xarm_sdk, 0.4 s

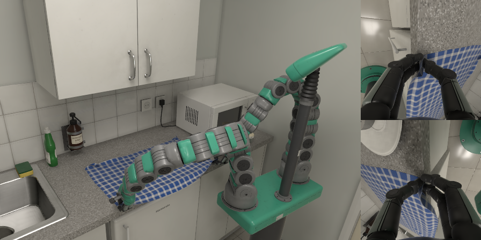R 309 160 20, 43 18 -88, -89 -6 -45, 0, tips 0 -3 144, 12 8 143, -12 3 148. L 225 773 20, 48 7 -88, 87 12 48, 0, tips 0 6 146, 12 -3 147, -12 -3 148. Camera -706 1106 870, 76 -51 -40, -54 -84 5
right.set_servo_cartesian([309.1, 159.9, 19.5, -153.0, 7.9, -82.1])
right.set_gripper_position(0)
right.move_thumb(0.0, -2.7, 144.3)
right.move_index(11.5, 7.7, 142.6)
right.move_middle(-11.5, 3.4, 147.8)
left.set_servo_cartesian([225.4, 772.6, 20.0, 151.1, -0.2, 97.9])
left.set_gripper_position(0)
left.move_thumb(0.0, 6.1, 146.1)
left.move_index(11.5, -2.8, 147.5)
left.move_middle(-11.5, -3.2, 147.7)

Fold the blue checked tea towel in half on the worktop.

right.set_servo_cartesian([309.9, 160.2, 25.5, -153.5, 7.8, -82.1])
right.move_thumb(0.0, 10.9, 136.5)
right.move_index(11.5, 6.5, 141.9)
right.move_middle(-11.5, -12.6, 139.5)
left.set_servo_cartesian([225.6, 771.7, 25.9, 151.7, -0.6, 97.9])
left.move_thumb(0.0, -12.3, 136.8)
left.move_index(11.5, 12.3, 140.1)
left.move_middle(-11.5, 12.8, 140.0)
